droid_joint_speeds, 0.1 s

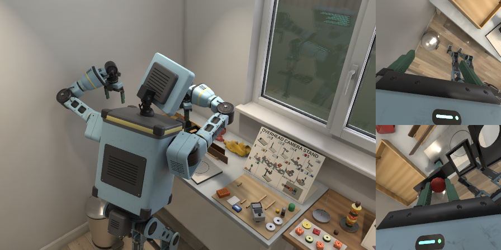R joints 122 13 -85 89 100 -96 127, 477 -9 319, 1 1 -100, -77 -64 -1, 33. L joints 161 82 -106 119 -68 115 -139, 332 420 405, 0 1 -100, 1 -100 -1, 110. Torso joints 447. Base. Camera -996 -820 1370, 73 40 -55, 48 -88 0

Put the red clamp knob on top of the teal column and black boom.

[0.04, -0.02, -0.03, -0.01, 0.04, 0.00, 1.48, 0.99, 0.00, 0.00, 0.00, 0.00, 0.00, 0.00, 0.00, 0.00, 0.000, 0.000, 0.000, 0.00]
